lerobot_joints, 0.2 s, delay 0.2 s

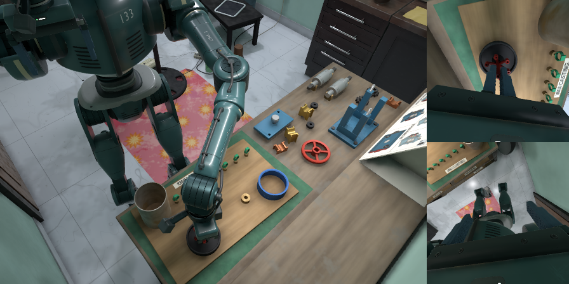R joints 135 37 -81 119 -40 101 -90, 245 -109 420, 0 0 -100, 0 -100 0, 110. L joints 85 6 -97 48 91 -81 -57, 590 53 83, 0 0 -100, -99 16 0, 9. Torso joints 435. Base. Camera 842 -41 808, -54 26 -80, 43 90 1
{"right_j1.pos": 135.3, "right_j2.pos": 37.1, "right_j3.pos": -81.5, "right_j4.pos": 118.6, "right_j5.pos": -40.1, "right_j6.pos": 101.1, "right_j7.pos": -90.5, "right_grip.pos": 100, "left_j1.pos": 84.7, "left_j2.pos": 5.6, "left_j3.pos": -97.0, "left_j4.pos": 48.2, "left_j5.pos": 91.0, "left_j6.pos": -80.9, "left_j7.pos": -56.6, "left_grip.pos": 8, "t1.pos": 434.9, "forward.pos": 0.0, "left.pos": 0.0, "turn_left.pos": 0.0}

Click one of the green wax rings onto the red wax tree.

{"right_j1.pos": 135.3, "right_j2.pos": 37.1, "right_j3.pos": -81.5, "right_j4.pos": 118.6, "right_j5.pos": -40.1, "right_j6.pos": 101.1, "right_j7.pos": -90.4, "right_grip.pos": 100, "left_j1.pos": 84.6, "left_j2.pos": 5.5, "left_j3.pos": -97.1, "left_j4.pos": 48.0, "left_j5.pos": 90.9, "left_j6.pos": -80.8, "left_j7.pos": -56.6, "left_grip.pos": 22, "t1.pos": 434.9, "forward.pos": -0.2, "left.pos": 0.1, "turn_left.pos": 0.0}
